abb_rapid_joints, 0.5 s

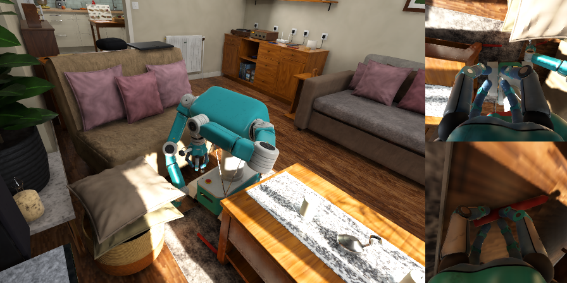R joints 67 11 -114 49 -133 61 34, 370 -206 23, 10 -43 -90, -55 -78 31, 22, tips 0 -23 122, 15 0 124, 0 12 125, -23 0 123. L joints 119 63 -66 119 -74 95 40, 460 134 630, 0 0 -100, 70 -71 1, 27, tips 0 20 123, 19 0 123, 0 -20 123, -20 0 123. Torso joints 7. Base. Camera 1027 737 1271, -63 -58 -52, -70 71 6
T_ROB_R: MoveAbsJ [66.9,10.8,-114.2,48.7,-133.0,61.3,34.4], vmax, fine, tool0;
T_ROB_R: g_MoveTo 21.8;
T_ROB_R: Set_thumb [0.0,-23.4,122.2];
T_ROB_R: Set_index [15.2,0.0,124.3];
T_ROB_R: Set_middle [0.0,11.7,125.1];
T_ROB_R: Set_ring [-23.0,0.0,123.1];
T_ROB_L: MoveAbsJ [119.4,62.7,-65.7,119.4,-73.8,95.1,40.1], vmax, fine, tool0;
T_ROB_L: g_MoveTo 26.6;
T_ROB_L: Set_thumb [0.0,20.1,123.0];
T_ROB_L: Set_index [19.4,0.0,122.6];
T_ROB_L: Set_middle [0.0,-19.9,123.3];
T_ROB_L: Set_ring [-20.1,0.0,123.4];
Set_torso [7.0];
Set_base [0.0,0.0,0.0];

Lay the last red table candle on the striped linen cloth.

T_ROB_R: MoveAbsJ [65.6,4.5,-110.4,41.5,-129.8,60.0,33.3], vmax, fine, tool0;
T_ROB_R: g_MoveTo 4.7;
T_ROB_R: Set_thumb [0.0,-18.3,122.2];
T_ROB_R: Set_index [7.1,0.0,121.9];
T_ROB_R: Set_middle [0.0,3.5,121.3];
T_ROB_R: Set_ring [-18.9,0.0,123.1];
T_ROB_L: MoveAbsJ [119.4,62.6,-65.8,119.3,-73.8,95.2,40.0], vmax, fine, tool0;
T_ROB_L: g_MoveTo 27.1;
T_ROB_L: Set_thumb [0.0,20.4,123.2];
T_ROB_L: Set_middle [0.0,-20.2,123.4];
